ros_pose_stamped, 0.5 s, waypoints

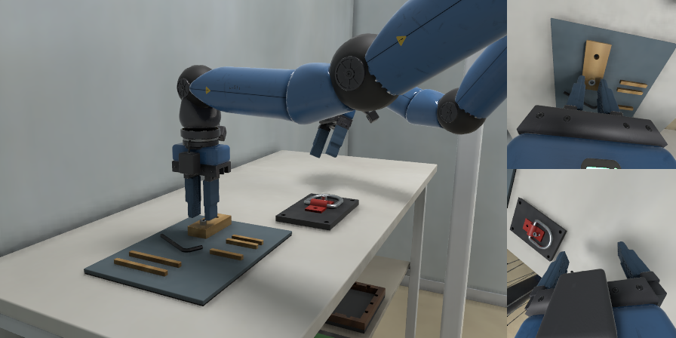R 585 -392 934, 21 42 -89, 63 -75 -20, 94. L 679 47 892, 0 0 -100, -100 6 0, 26. Camera 240 760 1159, 42 -88 -22, -91 -43 0
right_pose: {position: {x: 0.5846, y: -0.3925, z: 0.9336}, orientation: {x: -0.920, y: -0.312, z: -0.169, w: 0.168}}
right_gripper: {position: 0.0940}
left_pose: {position: {x: 0.6786, y: 0.0466, z: 0.8923}, orientation: {x: -0.685, y: 0.729, z: 0.002, w: 0.001}}
left_gripper: {position: 0.0259}

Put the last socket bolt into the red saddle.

right_pose: {position: {x: 0.5847, y: -0.3924, z: 0.9336}, orientation: {x: -0.920, y: -0.312, z: -0.169, w: 0.168}}
left_pose: {position: {x: 0.6780, y: 0.0464, z: 0.8820}, orientation: {x: -0.685, y: 0.729, z: 0.001, w: 0.001}}
left_gripper: {position: 0.0209}
